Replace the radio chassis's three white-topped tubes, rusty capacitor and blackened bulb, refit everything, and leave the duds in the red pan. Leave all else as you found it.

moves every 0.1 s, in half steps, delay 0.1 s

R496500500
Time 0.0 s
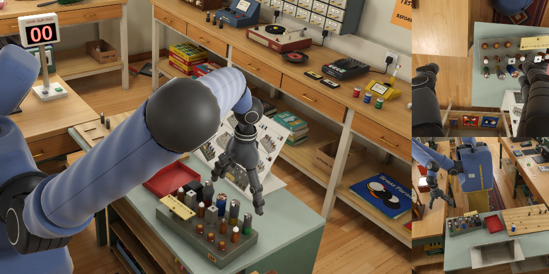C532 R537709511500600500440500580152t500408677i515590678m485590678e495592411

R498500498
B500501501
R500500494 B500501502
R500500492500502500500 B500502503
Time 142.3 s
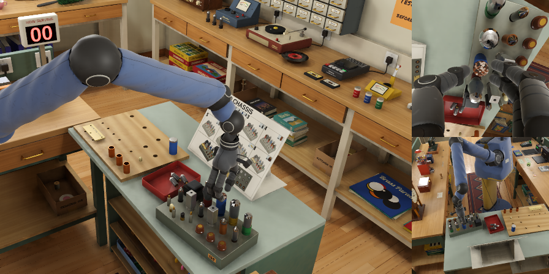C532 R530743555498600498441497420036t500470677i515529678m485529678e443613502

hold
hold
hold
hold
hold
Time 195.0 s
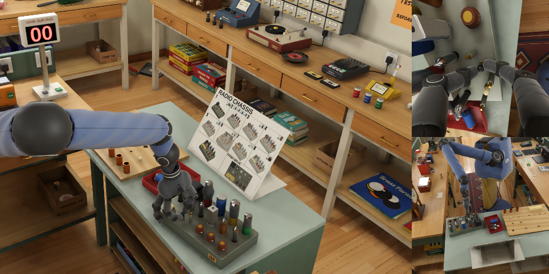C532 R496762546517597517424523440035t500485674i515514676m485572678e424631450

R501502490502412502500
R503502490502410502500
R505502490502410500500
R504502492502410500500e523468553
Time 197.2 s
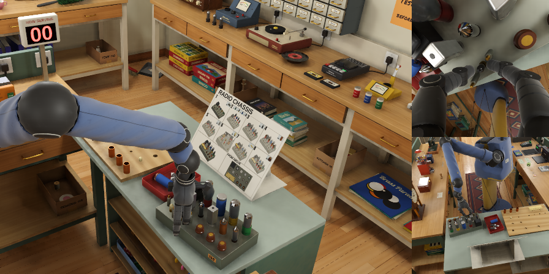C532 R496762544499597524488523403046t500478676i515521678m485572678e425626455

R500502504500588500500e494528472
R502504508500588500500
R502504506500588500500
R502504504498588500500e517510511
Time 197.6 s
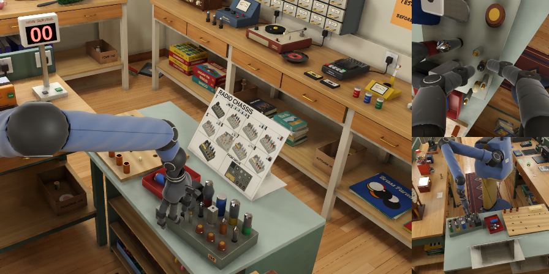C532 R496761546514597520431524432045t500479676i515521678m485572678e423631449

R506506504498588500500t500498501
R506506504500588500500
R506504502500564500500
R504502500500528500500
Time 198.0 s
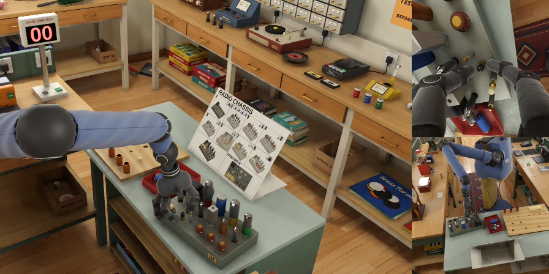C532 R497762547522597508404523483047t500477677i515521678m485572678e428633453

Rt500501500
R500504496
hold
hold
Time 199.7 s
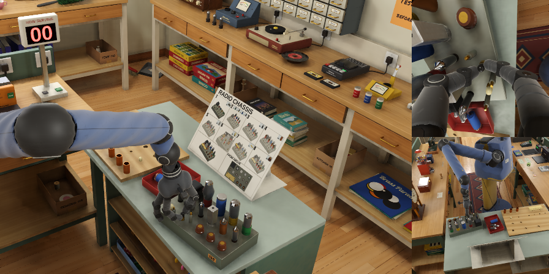C532 R497762546517597515418523447034t500487674i515515676m485572678e425632450

R499502490502410500500e496486506
R501502490502408500500e503480518
R501504490502408500500e510474533
R503504488502408502500e519468547
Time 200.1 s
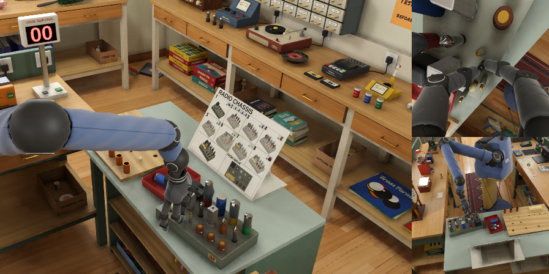C532 R496762545503597523470523407034t500487674i515515676m485572678e425628453

R505502488502408502500e526464560
R505504490502428500500e523470553
R502504492500466500500e512484531
R502502494500492500500
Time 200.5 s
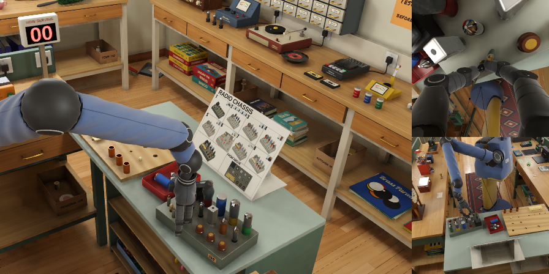C532 R496762544491597522517523404034t500487674i515515676m485572678e428623461

hold
hold
Rt500495499i500504499
Rt500496498
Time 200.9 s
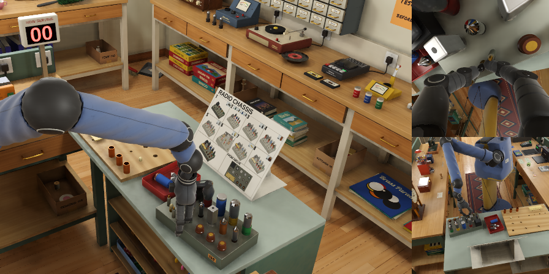C532 R496762544491597522518523404035t500486674i515516676m485572678e428623461

Rt500496498
Rt500494499i500506500
Rt500496501i500503501
Rt500498503
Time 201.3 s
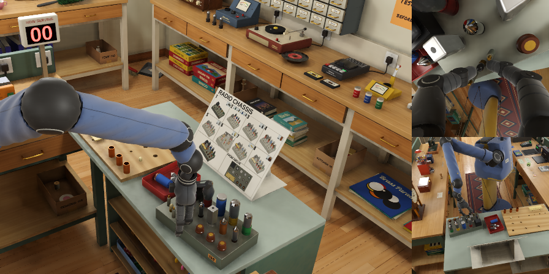C532 R496762544491597522517523404045t500479673i515522676m485572678e428623461

Ri500499501
Rt500500502i500498501
Rt500499501i500499501
Rt500499501
Ri500500501
hold
R502504498500506500500
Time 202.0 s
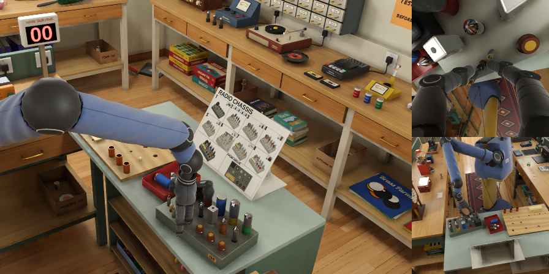C532 R496762544491597522517523404046t500478676i515521678m485572678e428623461

R500504500500538500500
R500506502500574500500
R500504502500588498500
R500504504498588498500e494528470
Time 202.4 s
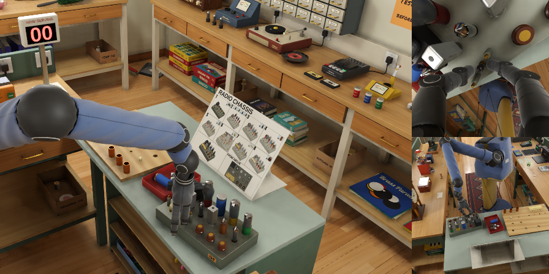C532 R496762544500597523481523404046t500478676i515521678m485572678e424628453

R502504506498588500500
R504504506500588500500
R504502506500588500500
R506504504498588500500t500497501
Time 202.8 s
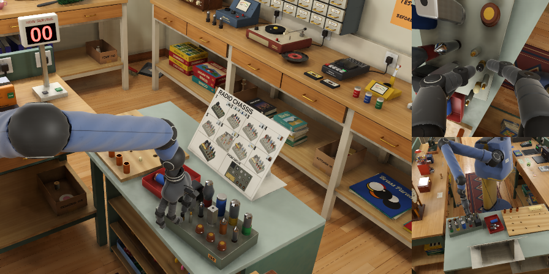C532 R496762546515597518426523437045t500479676i515521678m485572678e425632450

R506506504498586500500t500499501e534502534
R504506504500568500500
R502502500500534500500
hold
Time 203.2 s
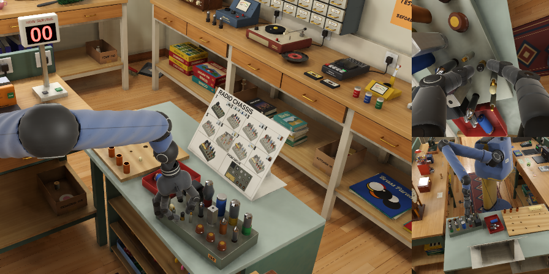C532 R497762547522597507404523485046t500478677i515521678m485572678e429633453

Rt500500499
R502504498
Rt500511497i500491497
Rt500512496
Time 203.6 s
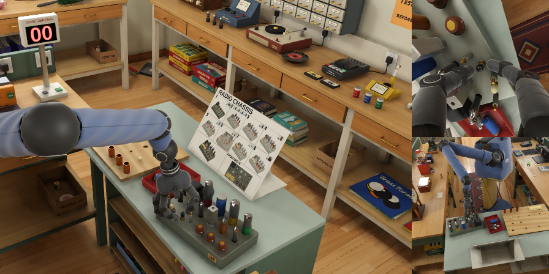C532 R497762546522597507404523486046t500478676i515521678m485572678e429633454

Rt500511496i500491497
Rt500512495i500491496
Rt500512495
Ri500492497
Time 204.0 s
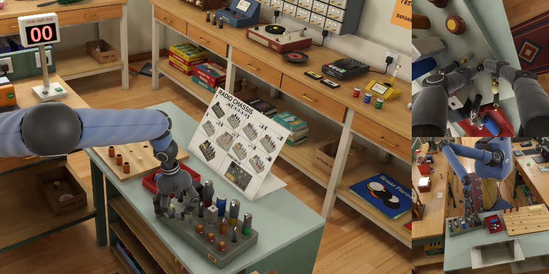C532 R497762547522597507404523486035t500486675i515514676m485572678e429633454

hold
hold
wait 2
R498504494500464500500
R496504492500426500500
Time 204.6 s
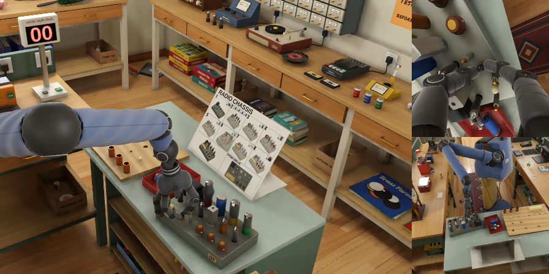C532 R497762546521597509406523475035t500486674i515515676m485572678e428632453

R495502490502412500500e483496487
R497502488502412502500e489494491
R499502488502410502500e496488504
R501502488502410500500e501480518
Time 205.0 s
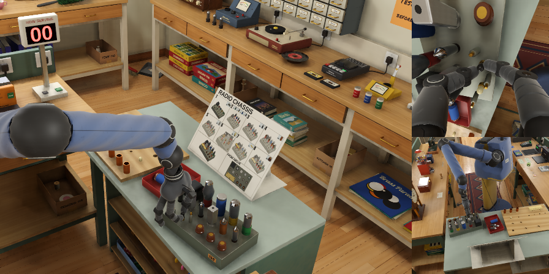C532 R496762546510597520441522422035t500486674i515515676m485572678e424631450

R501504488502412500500e508476531
R503504488500410500500e517470543
R505504488500408500500
R505504490502428500500
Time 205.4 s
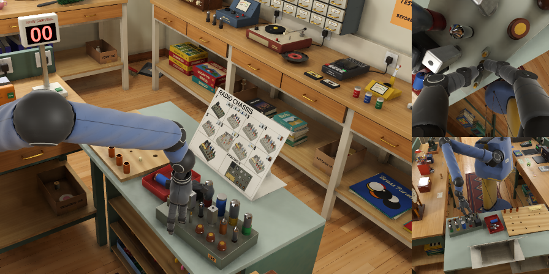C532 R496762544496597522503522403035t500486674i515515676m485572678e427625458

R504504492502466500500
hold
hold
Rt500495500i500504499
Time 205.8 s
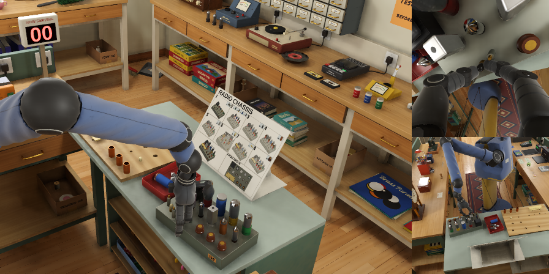C532 R496762544492597522517523404035t500486674i515515676m485572678e427623460

hold
Rt500495499
Rt500496499i500506501
R502502498t500498499i500503501
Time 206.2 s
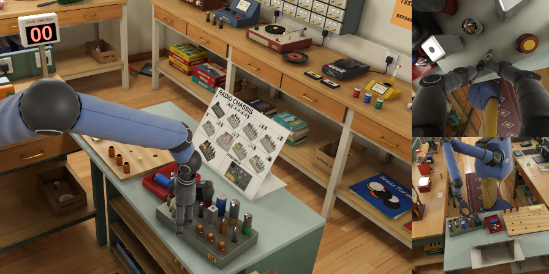C532 R496762543492597522517523404043t500480674i515519675m485572678e427623460

Rt500500501
Rt500500502i500500501
Rt500499502i500499501
Rt500499502i500499501
Rt500499501i500500501
Ri500500501
hold
R502504498500506502500
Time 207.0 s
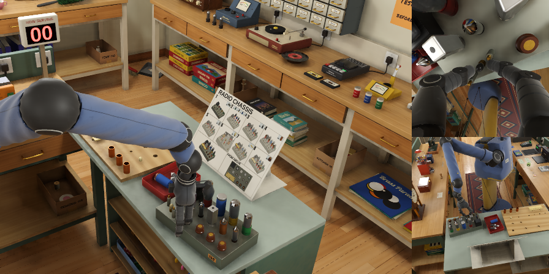C532 R496762543492597522517523404046t500478676i515521678m485572678e427623460

R502504500500538502500
R502504504500572500500
R498504504500586498500e487534455
R500504504500588500500
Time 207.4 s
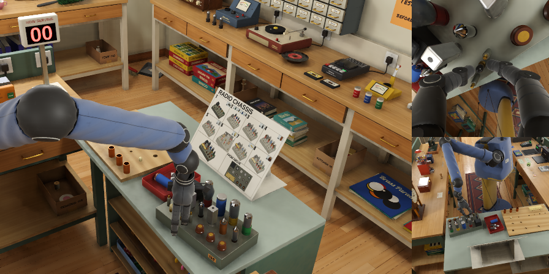C532 R496762544500597523482523404046t500478676i515521678m485572678e425628452

R502502504500588500500
R502504506500588500500
R502504506500588500500e515512509
R506504504498586500500t500498501
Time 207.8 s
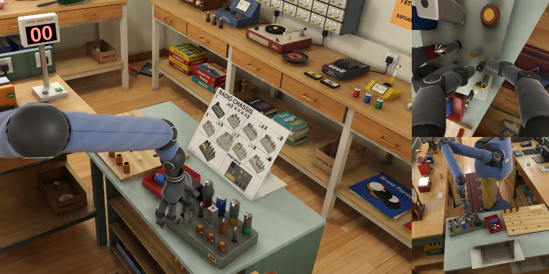C532 R496762546515597518426523437045t500479676i515521678m485572678e424633449

R506504502498584500500t500499501
R504504502498568500500e532500534
R504502500500536500500
hold
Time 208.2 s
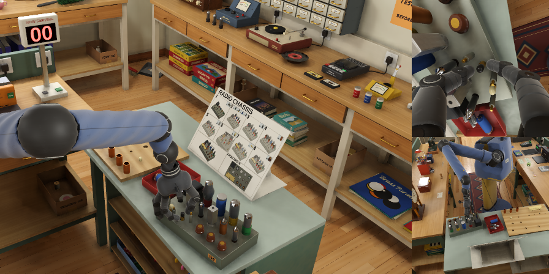C532 R497762546522597507404523484046t500478677i515521678m485572678e428633452

hold
hold
hold
Rt500507500i500496501
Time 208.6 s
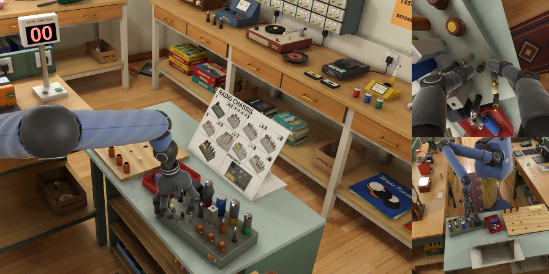C532 R497762546522597507404523486046t500478677i515521678m485572678e428633453

Rt500513495i500491497
Rt500513495i500491497
Rt500513494i500491497
Rt500513494i500491497
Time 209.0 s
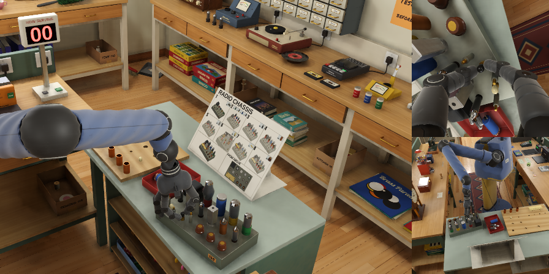C532 R497762546522597507404523486036t500485675i515515676m485572678e429633453

Rt500513494
hold
hold
R498502498
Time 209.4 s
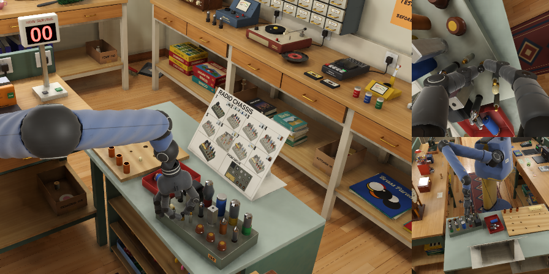C532 R498762546522597507404523485035t500486675i515515677m485572678e429633453

hold
hold
R498504496500464500500
R496504494500428500500
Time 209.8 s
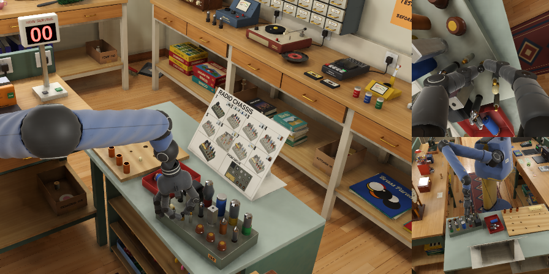C532 R497762546521597509406523475035t500486675i515515677m485572678e428633452

R497502490500416500500
R499504490500414500500e490492495
R501504490502410502500e498490504
R501502490502408502500e503482516
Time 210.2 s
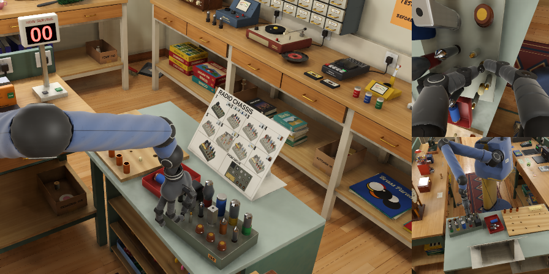C532 R497762546511597520440522423035t500487675i515515677m485572678e425631450

R503504490502408500500e510474533
R505504490502408500500e517470545
R505504490500408500500e525466558
R504504492500428500500
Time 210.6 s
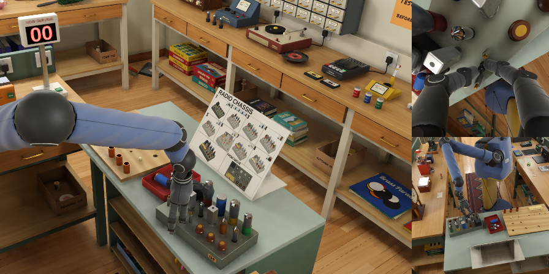C532 R496762545496597522503522402034t500487675i515515677m485572678e427625458

R504504494502464502500
hold
hold
Rt500494500i500504500
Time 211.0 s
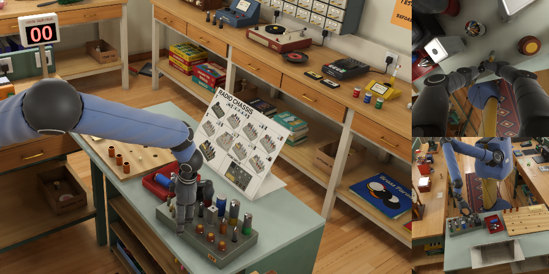C532 R496762544492597522518523404034t500487674i515515677m485572678e428623461

Rt500496498i500504499
Rt500496498
Rt500495499i500505500
Rt500495501
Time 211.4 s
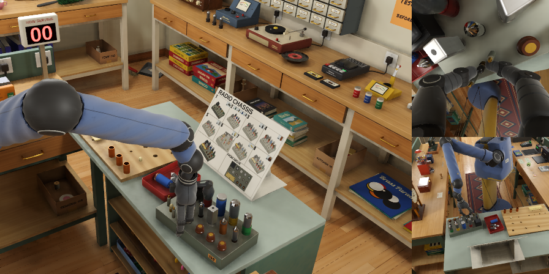C532 R497762544492597522518523404042t500481673i515519676m485572678e428624461

Rt500497502i500502501
Rt500499502i500500501
Rt500500502i500499501
Ri500499501
Rt500500501
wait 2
R498504500500538498500
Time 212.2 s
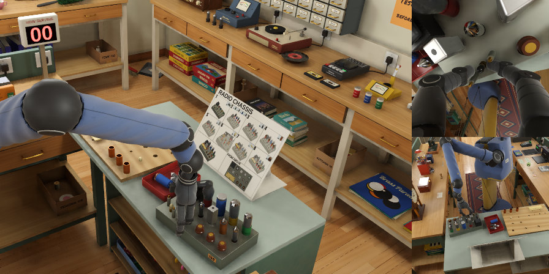C532 R496762544492597522518523404046t500478676i515521678m485572678e428624461

R496504502500578498500
R496502500500590500500
R498504504500590500500e494530470
R502506506500588498500
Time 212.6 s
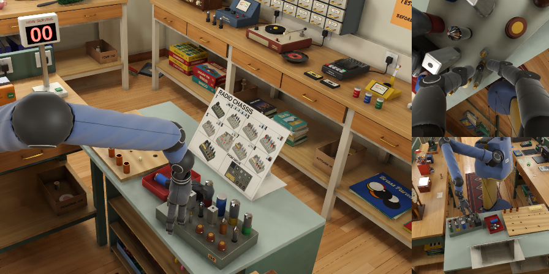C532 R496762545504597522466522409046t500478676i515521678m485572678e424630451

R504504506500588498500
R504504504500588500500
R506506504500586502500t500498501e529508524
R506506504500584500500
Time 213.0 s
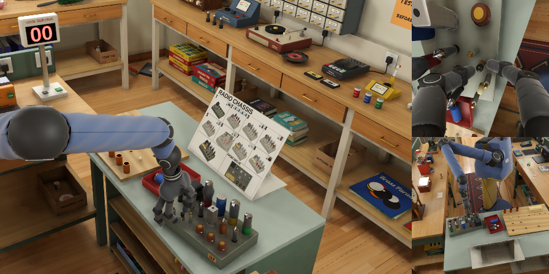C532 R496762546518597515417523450046t500478676i515521678m485572678e426633450

R506504502500568500500
R504502500498536500500
Rt500501500
hold
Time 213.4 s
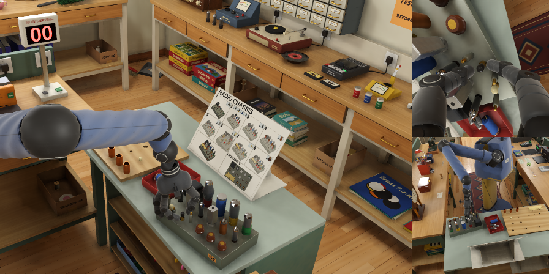C532 R497762546523597506404523486047t500477677i515521678m485572678e429633453

hold
hold
Rt500506500i500496501
Rt500512496i500491497
Rt500513495
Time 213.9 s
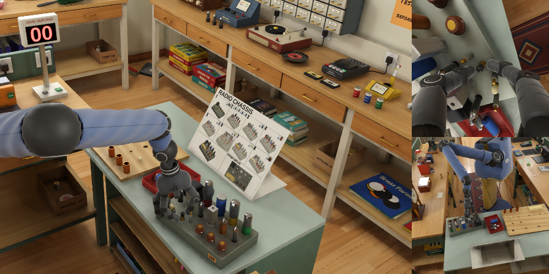C532 R497762547523597506404523486042t500481677i515519678m485572678e429633454

Rt500513494i500491497
Rt500513494i500491497
Rt500513494
hold
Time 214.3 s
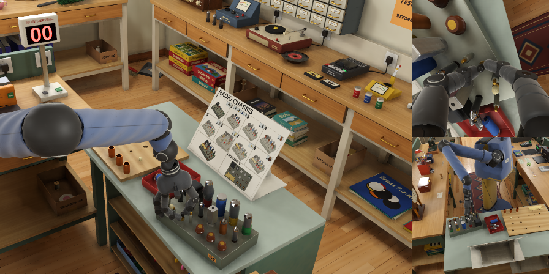C532 R497762547523597506404523485035t500487675i515515677m485572678e429633454

hold
Ri500491496
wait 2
R496502494502464500500
R496502492502428500500e481500479
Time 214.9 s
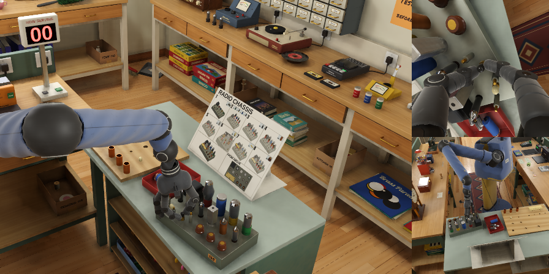C532 R497762547522597509406523475034t500487674i515515676m485572678e428633452

R497502490500416500500e483498483
R497502490500414500500e487492491
R499502490500412500500
R501502488502410500500
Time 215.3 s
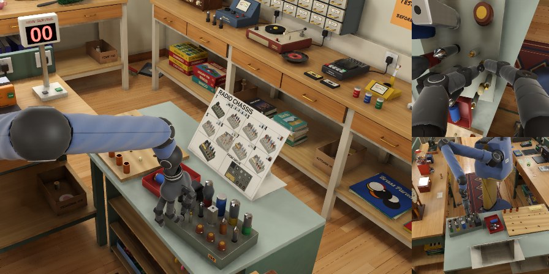C532 R496762546512597520440523424034t500487674i515516676m485572678e424632449

R501502488502410500500
R503502488502410500500e514472537
R505502488500408500500e523468551
R505502488500426500500
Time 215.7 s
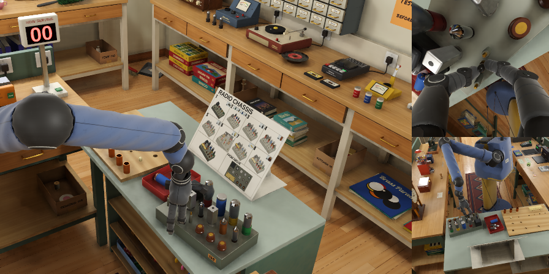C532 R496762545497597523502523403034t500487674i515516676m485572678e426626456

R504502492502462500500
hold
hold
Rt500495500i500504500
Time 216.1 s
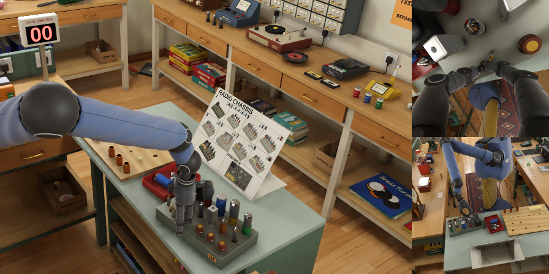C532 R496762544493597523518524405034t500487674i515516676m485572678e427624459

Rt500496499i500504499
Rt500496498
Rt500496499i500505500
Rt500495500
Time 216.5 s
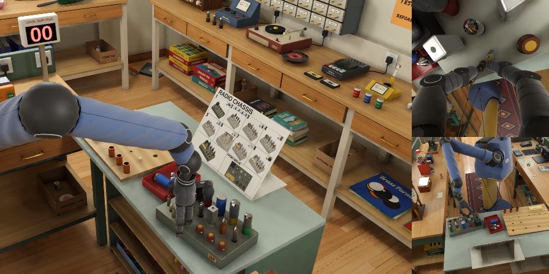C532 R496762544493597523518524405042t500482673i515520675m485572678e427624459

Rt500497501i500502501
Rt500499502i500500501
Rt500500502i500498501
Rt500500502i500498501
Rt500499501i500499501
Rt500499501
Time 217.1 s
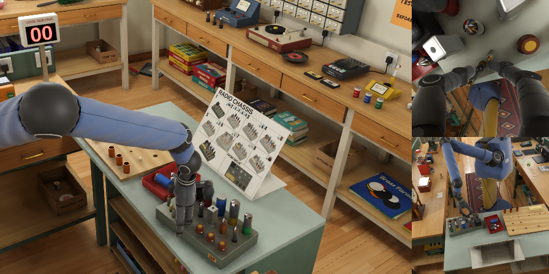C532 R496762544493597523518524405046t500479676i515521677m485572678e427624459

hold
R502504498500506500500
R500502500500538502500
R500502502500572502500
R500502504500588502500
